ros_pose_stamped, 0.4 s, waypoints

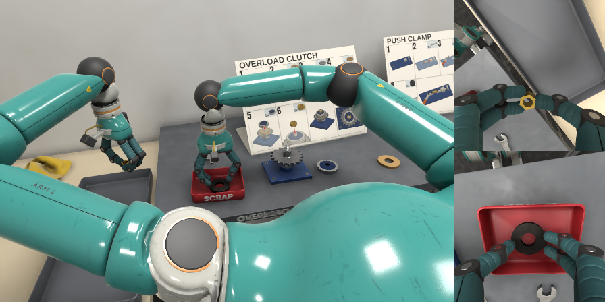R 456 156 39, 0 0 -100, 8 100 0, 40, tips 0 -29 146, 12 28 147, -12 28 147. L 462 383 113, 0 0 -100, 62 79 0, 10, tips 0 15 129, 12 -13 130, -12 -13 130. Base. Camera -152 200 515, 83 -10 -54, -16 -98 -7
right_pose: {position: {x: 0.4564, y: 0.1557, z: 0.0386}, orientation: {x: 0.040, y: 0.999, z: 0.002, w: 0.001}}
right_gripper: {position: 0.0404}
right_thumb: {thumb_x: 0.0000, thumb_y: -0.0293, thumb_z: 0.1455}
right_index: {index_x: 0.0115, index_y: 0.0282, index_z: 0.1468}
right_middle: {middle_x: -0.0115, middle_y: 0.0282, middle_z: 0.1467}
left_pose: {position: {x: 0.4624, y: 0.3834, z: 0.1127}, orientation: {x: -0.326, y: -0.945, z: 0.001, w: 0.001}}
left_gripper: {position: 0.0105}
left_thumb: {thumb_x: 0.0000, thumb_y: 0.0148, thumb_z: 0.1290}
left_index: {index_x: 0.0115, index_y: -0.0127, index_z: 0.1303}
left_middle: {middle_x: -0.0115, middle_y: -0.0129, middle_z: 0.1301}
base: {forward: 0.0000, left: 0.0000, turn_left: 0.000}

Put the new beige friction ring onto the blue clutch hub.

right_pose: {position: {x: 0.4569, y: 0.1205, z: 0.0749}, orientation: {x: 0.040, y: 0.999, z: 0.002, w: 0.001}}
right_gripper: {position: 0.0436}
right_thumb: {thumb_x: 0.0000, thumb_y: -0.0312, thumb_z: 0.1456}
right_index: {index_x: 0.0115, index_y: 0.0303, index_z: 0.1467}
right_middle: {middle_x: -0.0115, middle_y: 0.0300, middle_z: 0.1466}
left_pose: {position: {x: 0.4623, y: 0.3833, z: 0.1127}, orientation: {x: -0.326, y: -0.945, z: 0.001, w: 0.001}}
left_gripper: {position: 0.0000}
left_thumb: {thumb_x: 0.0000, thumb_y: 0.0114, thumb_z: 0.1268}
left_index: {index_x: 0.0115, index_y: -0.0103, index_z: 0.1288}
left_middle: {middle_x: -0.0115, middle_y: -0.0098, middle_z: 0.1284}
base: {forward: 0.0000, left: 0.0001, turn_left: 0.000}
